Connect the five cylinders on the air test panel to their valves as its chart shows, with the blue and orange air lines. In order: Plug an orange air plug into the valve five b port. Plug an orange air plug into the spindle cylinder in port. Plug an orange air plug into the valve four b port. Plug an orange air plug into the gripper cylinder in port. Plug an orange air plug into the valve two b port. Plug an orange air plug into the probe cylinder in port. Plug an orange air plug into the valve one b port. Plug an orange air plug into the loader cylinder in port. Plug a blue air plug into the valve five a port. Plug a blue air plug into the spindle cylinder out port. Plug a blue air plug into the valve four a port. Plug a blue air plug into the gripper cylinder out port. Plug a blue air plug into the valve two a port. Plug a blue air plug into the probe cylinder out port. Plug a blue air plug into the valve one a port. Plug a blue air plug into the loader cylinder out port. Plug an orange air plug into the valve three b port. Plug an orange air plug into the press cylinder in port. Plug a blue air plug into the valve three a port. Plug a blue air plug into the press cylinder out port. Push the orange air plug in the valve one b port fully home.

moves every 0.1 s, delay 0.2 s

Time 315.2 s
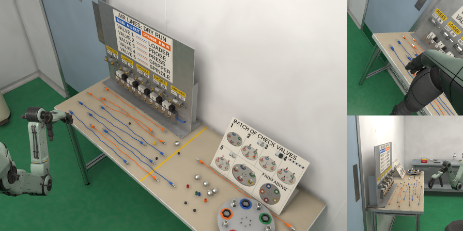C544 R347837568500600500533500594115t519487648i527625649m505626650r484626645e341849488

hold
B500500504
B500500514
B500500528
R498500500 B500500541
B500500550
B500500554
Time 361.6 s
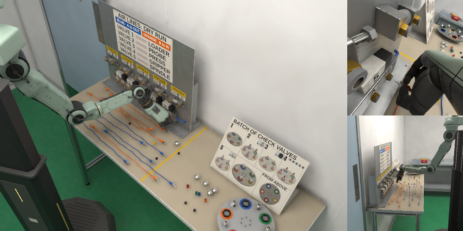C544 R488854599514595526580505440000t524540629i525566631m508554576r487552567e379797556

R503500502t501508496i502492495
R503501503t500508496
R503500503
R503499504
R503498504t501510496i501490494
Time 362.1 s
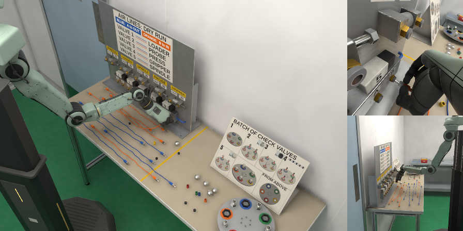C544 R490854601514595529582505442000t524541629i525566631m508554576r487552568e379797556

R500500500t502512494i502488492
Rt503513493i503486491
hold
Rt502513494
R500499500
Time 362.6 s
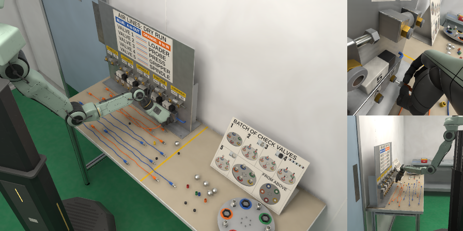C544 R490854601515595529582505442000t523541629i525566631m508554576r487552568e379797556

hold
Ri503487492
R498499498t501509496i502491494m500501499r500500499
R495499495t501508497i502492495
R494499495
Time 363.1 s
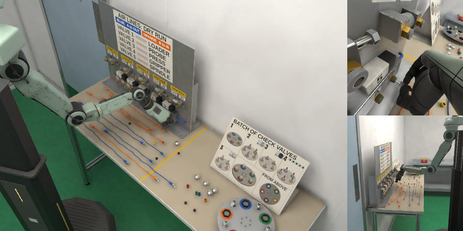C544 R490854600515595529582505442000t523541629i525566631m508554576r487552567e379797556

R496500497
hold
hold
hold
hold
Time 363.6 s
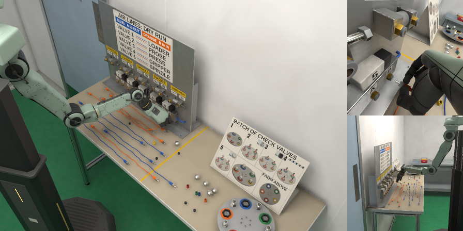C544 R488854599515595529582505442001t523541629i525566631m508555575r487552567e377798555

R501499501497503503500
R501499502493507505500
R502499503492508506500t501509496i501491494m500499501r500500501
R501499503493507506500
R501498502496504503500t502511495i502489493
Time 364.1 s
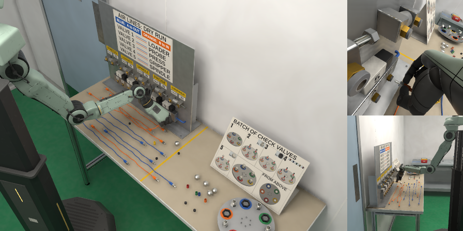C544 R488854599511597521576505435001t523541629i525566631m508555575r487552567e382794560

R502499501499502501500t502510496i502490494
R502499502t502508496i502492495
R503499503t501508496
R503500504
R503501504
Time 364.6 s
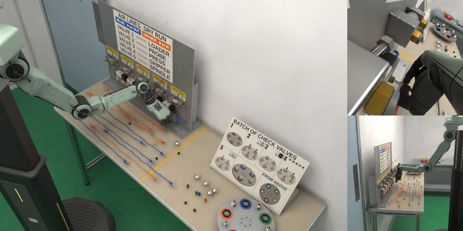C544 R489853600509598517573505432000t524541629i525566631m508554576r487552568e386791563

R502500503501500499500
Rt501510496i501490494
R500500500500500500500t502512494i502488492
Rt502513494i502487492
hold
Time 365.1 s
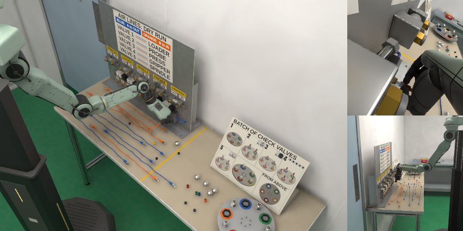C544 R490853601509598518573505432000t523541629i525566631m508554576r487552568e387791563

Ri499486491
Ri494485489
hold
Rt504513494i498485489
Rt505515492i501484488
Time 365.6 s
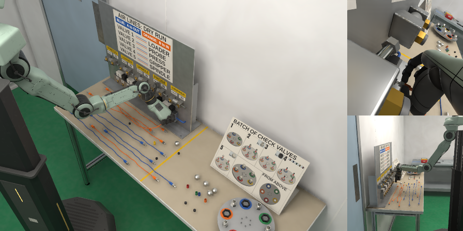C544 R490854601509598517573505432000t522541629i528566632m508554576r487552568e387791564

Rt505517491i502482487
Ri503483488
Ri504484489
Rt504514493i503487491r500500499
Rt504510495i502490494m500501499
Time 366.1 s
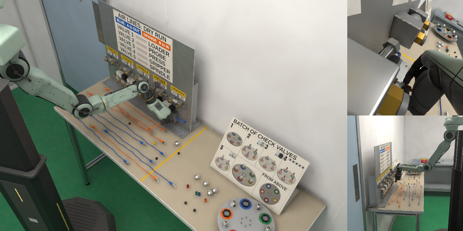C544 R490853601509598518573505432000t523541629i525566631m508554576r487552568e386791563

R500500500t504508496i502492495
R500499501501502499500t504509496i502491495
R500498502503506497500t503511495i502490494
R500497503504508495500t502510496i501491494
R500496504503508495500t503512495i502489493m500499501
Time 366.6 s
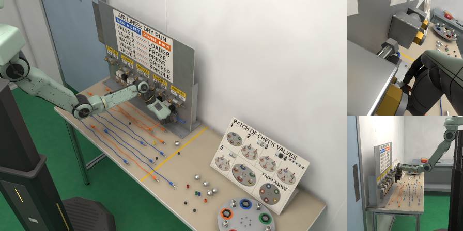C544 R490853601512597519570506429001t524540629i525566631m508555575r487552567e386791563

R502496505503506496500t504514493i503488492r500500501
R504496506t503515492i503485490
R505495507t504517491i503482487
R506495509i499479484
R505496508501500499500t505517491i502480486
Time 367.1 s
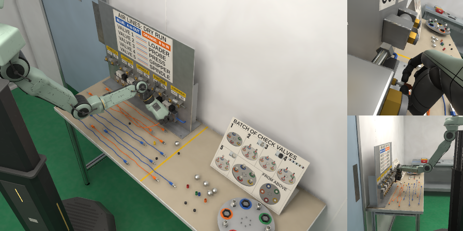C544 R490853603518596522564505424000t523542629i527567632m508554576r487552567e385791564

R505495509501500498500i504482488
R507495510502500497500
R508495511503499497500t502517490
R500501501499500501500
R498501499
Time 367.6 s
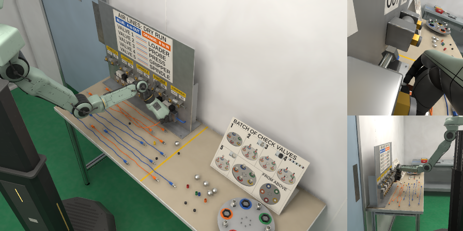C544 R492853604520595523564505423000t521542629i524567632m508554576r487552568e386791565

hold
hold
hold
hold
R498499499
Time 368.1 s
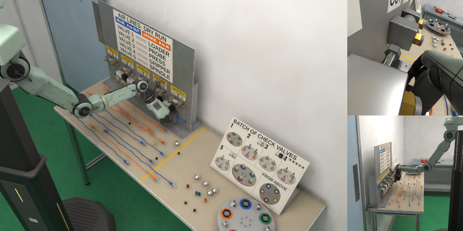C544 R491853604519596522564505423000t522542628i524567632m508554576r487552568e386791565

R498499498
hold
R498499498
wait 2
R499499500
hold
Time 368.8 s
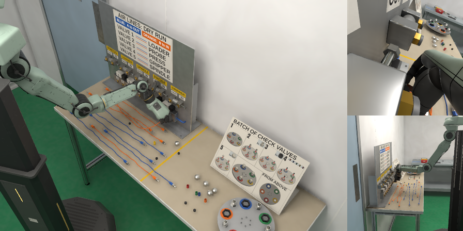C544 R491853603518596521564505423000t522542628i524567632m508554576r487552568e386791565

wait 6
Rt502516491
Rt501508496i502491495
Rt500499500i500499500
Ri500501500
R500500500t500499500
Rt500499500i500501500
Rt500498500i500502500
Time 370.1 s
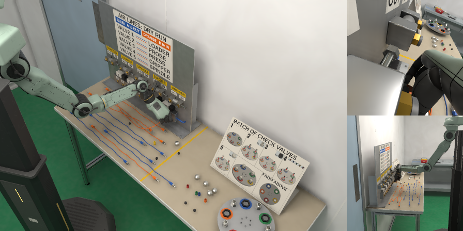C544 R491853603519596521564505423001t522541628i524568632m508554576r487552568e386791565

Rt500495500i499506499m500500501r500499501
Rt500496500i499508498m500499506r500498506
Rt500498500i499505499m500499507
Rt500501501i500501500m500500507r500499506
R497500497499498501500t500502500m500500507r500499506
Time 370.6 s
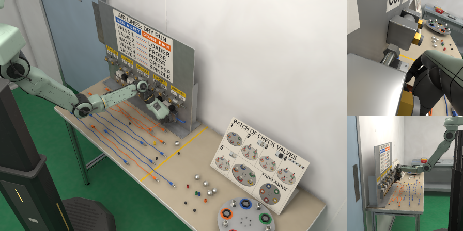C544 R491853603519596521564505423008t522537628i524575630m508553581r487550572e386791565

R492500491498495503500i500499500m499500506r500499506
R489500487497493503500m499499505r500499504
R490500487497493503500m500500502
R493501491498495503500m500500501
hold
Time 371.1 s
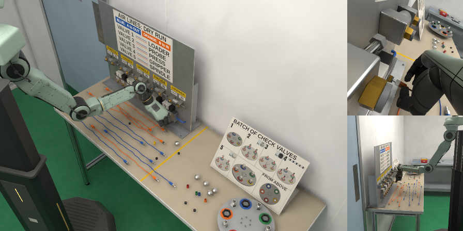C544 R487853599513597519570505429006t522539628i524575631m508552589r487549579e382794561

hold
hold
hold
hold
R499499500
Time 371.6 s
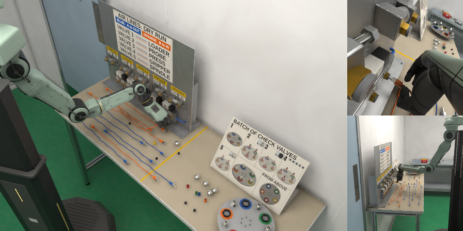C544 R486854598511598518572505430006t522539628i524575631m508552589r487549579e382794560

R498500500
hold
hold
hold
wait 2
R501501500
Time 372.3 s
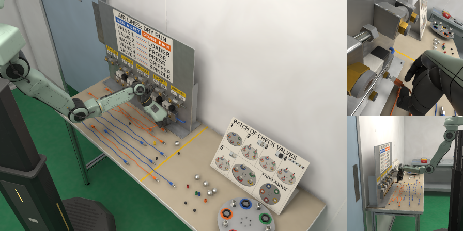C544 R486854598511598518572505430006t522539628i524575631m508552589r487549579e381795560

R501502500t500501501i500498500
Rt500504500i501495500
Rt500504500i501495500
Rt500504500i501495500
Rt500503500i500495500
Rt500503500i500495500
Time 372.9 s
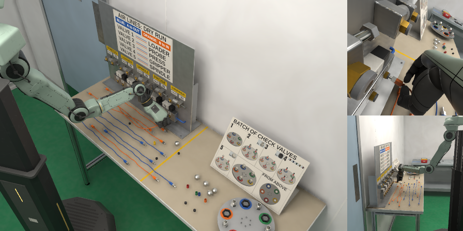C544 R486854598511598518572505430000t522542629i525570631m508552589r487549579e381794560

Rt500503500i500495500
Rt500504500i501496500
Rt501503498i501496497
Rm500500498r500500498
Rt501505497i501494497m500500497r500500497
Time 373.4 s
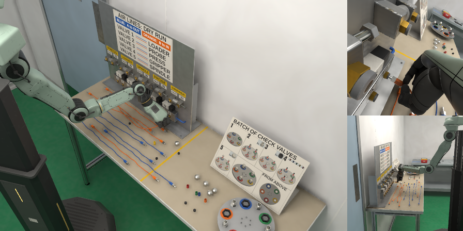C544 R486854598511598518572505430000t522545629i525565632m508552589r487549579e381795560

Rm500500497
Rt501507497m500500497r500501497
Ri501493497m500500497
Rt501508496i501493496
R501500500t501509496i501492496m500500498r500500499
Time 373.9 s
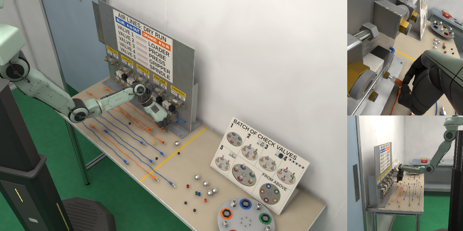C544 R486854598511598518572505430000t522545629i525564631m508553585r487549575e381795560

R502499501r500500499
R503498503t502510495i502491495r500500498
R504497504
R505498505t502511495i502490494m500500499
R505498507t502511494i502489493m500500498
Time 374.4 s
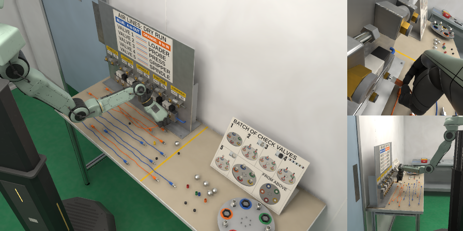C544 R486854598511598518572505430000t521545629i525564632m508553583r487550573e382794561

R506497508
R507497509t503512493i502488492r500501499
R507497510
R508497512t502513493i500487492m500500499r500500498
R501499504500499499500
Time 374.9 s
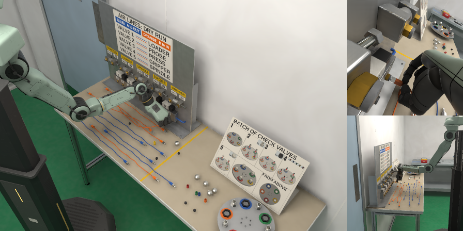C544 R487854598510598517571505429000t522546628i532562631m508553581r487550572e384793562

R500498504500499499500t503514493m500501498r500500499
R499500502t504513494i500488493
Rt505510496i501491495
R500499501t505507497i501493496m500500501r500500501
R501500501t504504498i500495497m500499503r500500502
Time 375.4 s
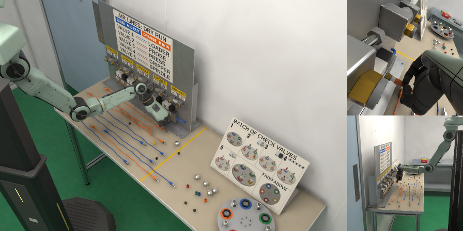C544 R487854599511598518571505430000t519547628i526563631m508554579r487550571e383793561

R500499501500499500500m500499504r500499503
R498498500
R498499498
Rm500500502r500500501
R499500499t502507497m500501500
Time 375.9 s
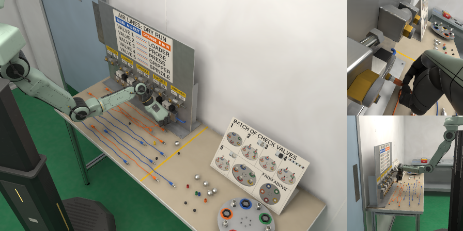C544 R487853598511598518572505431000t521545629i525563631m508552583r487549574e383794561

Ri501494497m500500499r500500499
Rt502508496m500500498
hold
R499500500t502503497i500499498m500500502r500500501
Rt501497499i499507499m500501504r500499505
Rt501493499i498511500m500501505r500499507
Rt500493500i498511501m500500503
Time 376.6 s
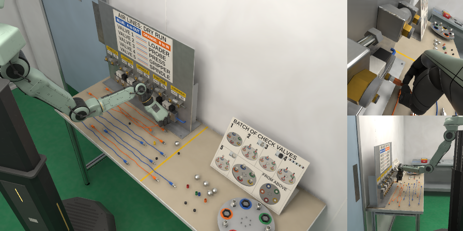C544 R487854598510598518572505430000t522545629i525563630m508553583r487549574e382794561

Ri499506501m500500503
hold
Rm500500502
R498498499
R492493493
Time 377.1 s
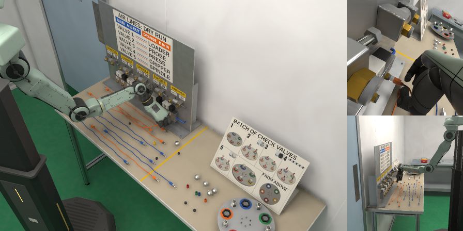C544 R487854598510598518572505431006t522538629i524575631m508553589r487548580e382794561

R486487487500499500500
R482481483500497499500
R478478486500495499500
R469482499499493500500
R462489515498491499500t500498500i500502500
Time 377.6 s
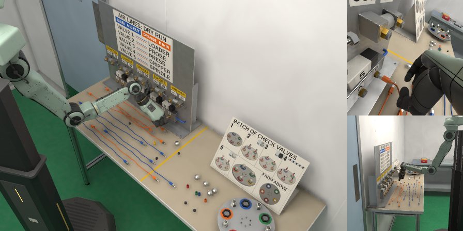C544 R479845592511598519575504434006t522538629i524575631m508553589r487548580e373799554

R461498529498490499500t500495500i499505499
R462505536498490499500
R464507539498491499500
R464507539499491499500i500501500
R464508539499490500500
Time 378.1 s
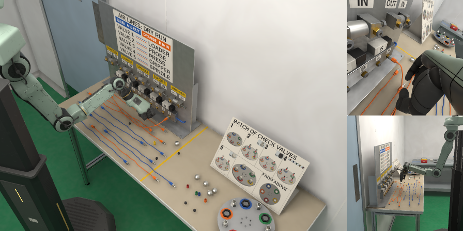C544 R458844607511598517585500447013t522534629i523579630m508553589r487548580e360803553

R464507538499490499500
R464507539500490499500
R464508539500490499500
R465507538499490499500
R465507538499490499500
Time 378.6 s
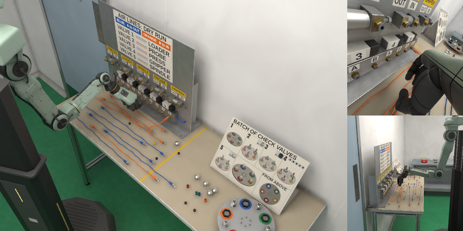C544 R438848628511598516593496464014t522533629i523580630m508553589r487548580e354804555

R465507538500490499500
R465507538500490499500
R464507539500490499500
R465507538500490499500
R465507538500490499500
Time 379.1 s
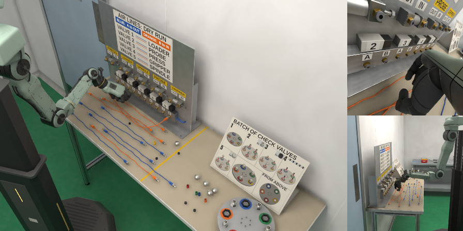C544 R418852649511598516598492482014t522533629i523580630m508553589r487548580e350803561

R466507536500491499500
R472510530500492499500
R480514522501494500500
R489516512501496500500
R496515504
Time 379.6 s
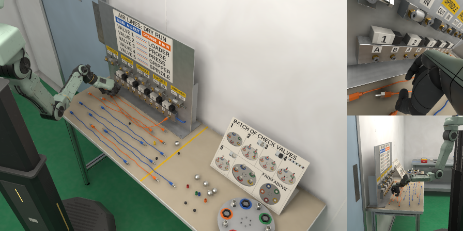C544 R402858667511598517599490497014t522533629i523580630m508553589r487548580e347801569

R500508500500499500500
hold
hold
hold
hold
hold
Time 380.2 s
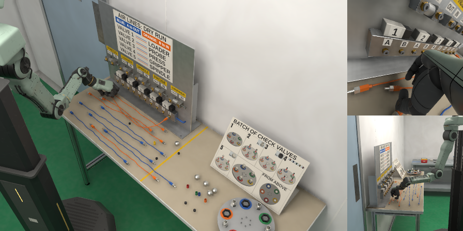C544 R401862668511598518599489499014t522533629i523580630m508553589r487548580e347801570

R501501500
hold
hold
R500506507500499501500
R500512513
R500513510500499500500
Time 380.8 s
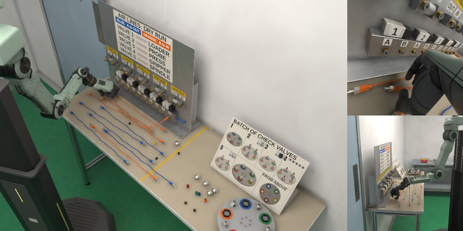C544 R401863669510598518599490500014t522533629i523580630m508553589r487548580e347800571

R499512504
R499509499
R500506499
R500504499
hold
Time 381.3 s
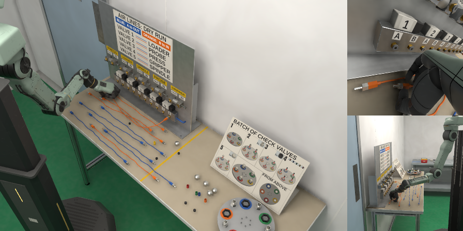C544 R401869671510598518599490501014t522533629i523580630m508553589r487548580e348799574

R500501500
Rt500502500i500499500
Rt500505500i500496500
hold
Ri500496500
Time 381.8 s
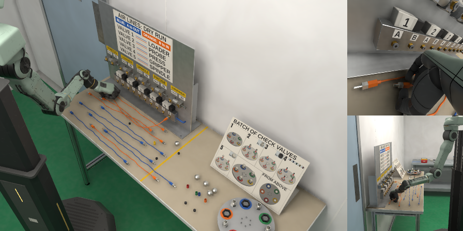C544 R401869671510598518599490501011t522535629i523578630m508553589r487548580e348799574

Ri500496500
Rt500501500i500496500
Rt500501500i500495500
Rt500502500i500495500
Rt500503500i500495500
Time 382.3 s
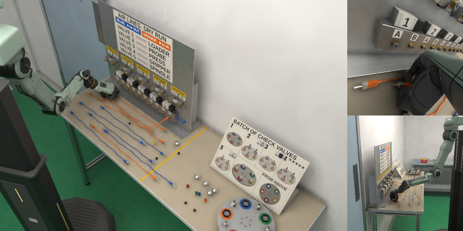C544 R401869671510598518599490501004t522539629i524572630m508553589r487548580e348799574

Rt500502499i500498499
Rt501509496i502492495m500499497r500500497
Rt502515492i503486491m500500496r500500496
Rt502516492i503485491m500500496
R500496500t502517492i503483491m500500496r500500496
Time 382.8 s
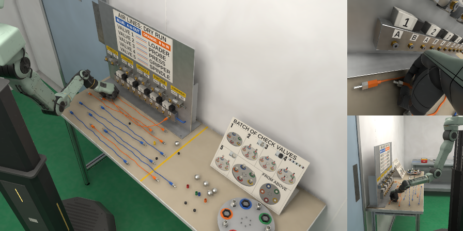C544 R401869671510598518599490501000t523542627i525569630m508552587r487548578e348799574

R500492500i503482490m500500496
R501490498m500500496r500500497
R502488496m500500496r500501497
R503487496
R502488497i502482488m500500497r500501497
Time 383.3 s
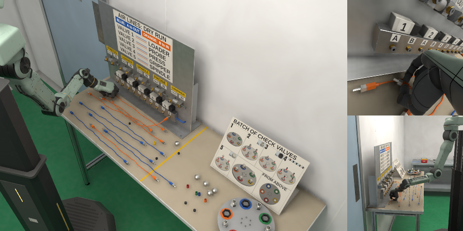C544 R401866671510598518599490501000t524543628i526569631m508553581r487548573e348799573

R501493499m500500497r500501497
hold
R500500500m500501498r500501498
hold
R500498500r500502499
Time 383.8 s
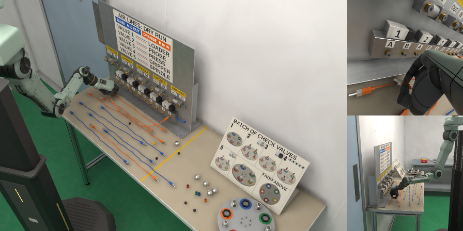C544 R402862670510598518599490501000t523543628i524569631m508553577r487550569e348800571

R500491499500502500500
R500481498500504501500
R500472497500506501500
R501467494500507502500
R502461491500509502500
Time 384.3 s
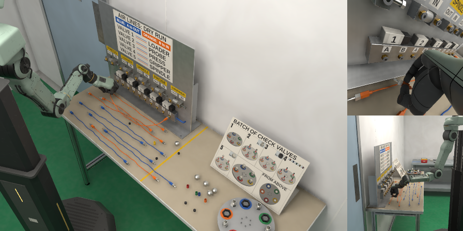C544 R402854669510598517599491495000t523543628i524569631m508554576r487552568e348800572

R504456487499511502500
R508455483499511503500
R512459478500511503500
R518466473500511503500
R524472468499511502500
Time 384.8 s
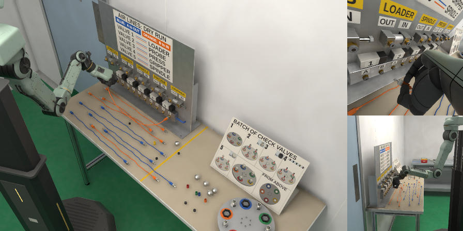C544 R405832660508598517597496477000t523543628i524569631m508554576r487552568e349799573

R528478466500511502500
R529483465500511503500
R530485464500510503500
R531485464500510502500
R532486465500511502500
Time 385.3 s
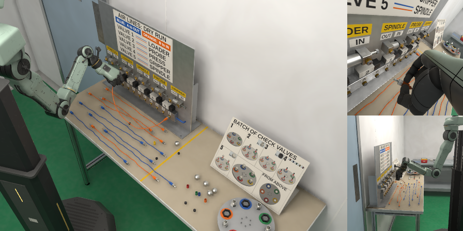C544 R420820642506598517591501458000t523543628i524569631m508554576r487552568e355800570

R533488468500511502500
R535496481500512501500t501515492i504481487
R536506496500512501500
R530513509501512501500
R521515516501511501500
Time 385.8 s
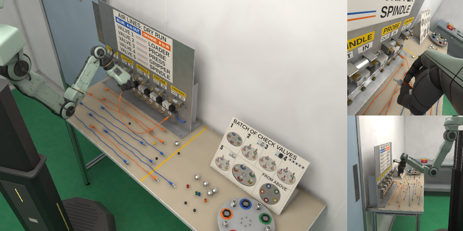C544 R438816629506598517580505440000t523543628i525569631m508554576r487552568e364797571

R514513516500508500500
R509509512500505500500
R504505506501503500500
hold
hold
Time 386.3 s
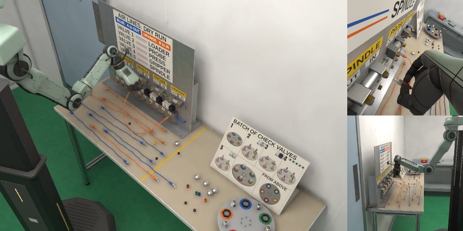C544 R446823636507598517570507429000t523543628i525569631m508554576r487552568e370792578

R500499500
hold
R502499502
R504499504499500500500
R504499504
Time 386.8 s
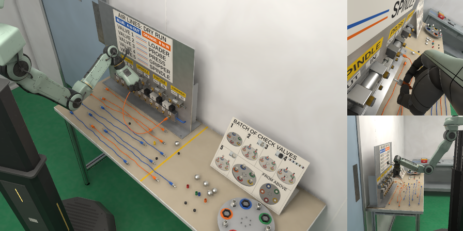C544 R446822636507598517570507429000t523543628i525569631m508554576r487552568e371792578

R503499504t500514493i504481486
R503499504
R503499503
R504500503
R504501503501500499500
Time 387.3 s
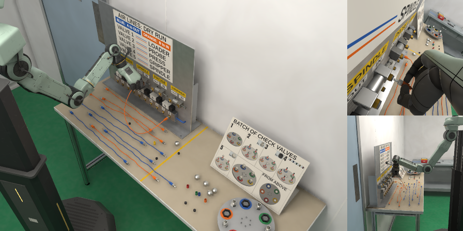C544 R448822638507598516570507429000t523543628i524569631m508554576r487552568e372790581

R502500502
R501500501501500499500
hold
hold
hold
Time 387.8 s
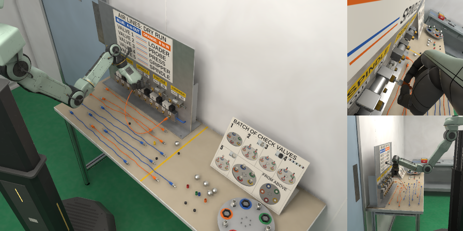C544 R449822639508598517570507429000t523543628i524569631m508554576r487552568e372790581

hold
hold
hold
hold
hold
